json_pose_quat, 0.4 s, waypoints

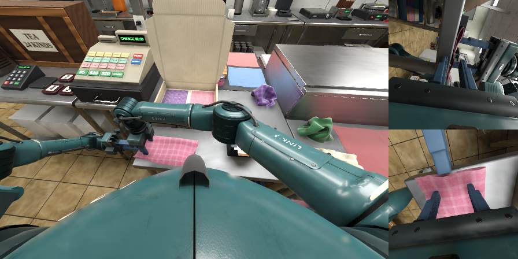R 392 199 15, 0 0 -100, 100 -9 0, 56. L 396 255 5, -10 -100 0, 0 0 100, 24. Base. Head 0 52. Camera 104 0 496, 62 0 -79, 0 -100 0
{"right": {"position": [0.392, 0.199, 0.015], "rotation": [0.001, 0.740, 0.673, -0.001], "gripper": 0.056}, "left": {"position": [0.396, 0.255, 0.005], "rotation": [0.705, 0.707, -0.035, -0.036], "gripper": 0.024}, "base": [0.000, 0.000, 0.000], "head": [0.001, 0.908]}

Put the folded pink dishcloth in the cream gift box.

{"right": {"position": [0.392, 0.201, 0.014], "rotation": [-0.012, 0.740, 0.673, 0.017]}, "head": [-0.002, 0.906]}
